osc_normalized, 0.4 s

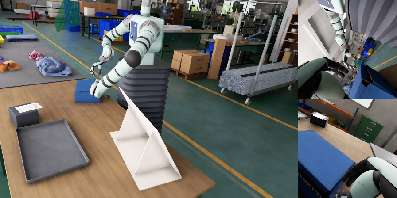R 324 -74 919, 2 32 -95, 100 7 4, 20, tips 13 23 104, 18 56 105, 4 56 105. L 352 184 908, 15 -68 -72, 24 73 -64, 75, tips 12 4 105, 17 -83 106, 3 -83 105. Base. Camera 479 1553 1462, -32 -86 -40, -95 30 10

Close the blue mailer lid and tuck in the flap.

[-0.020, -0.124, -0.276, 0.130, -0.047, 0.050, 0.49, 0.000, 0.000, 0.000, 0.000, 0.000, 0.000, 0.000, 0.000, 0.000, -0.015, -0.102, -0.088, 0.075, -0.108, 0.022, -0.86, 0.000, 0.000, 0.000, 0.000, 0.000, 0.000, 0.000, 0.000, 0.000, 0.000, 0.000, 0.000]
